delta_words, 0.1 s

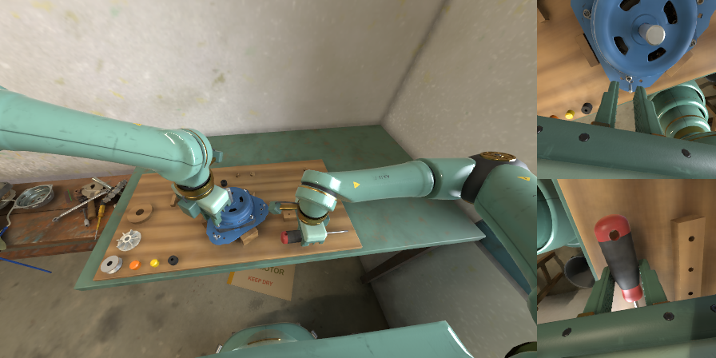R 98 489 212, 0 100 -1, -11 1 99, 31. L -140 399 220, -1 100 0, 87 1 -48, 20. Base. Camera 523, 0 75 66, 100 0 0

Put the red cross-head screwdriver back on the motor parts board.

R left 1 down 5 tipaway 0 close 10 L right 0 B500500500
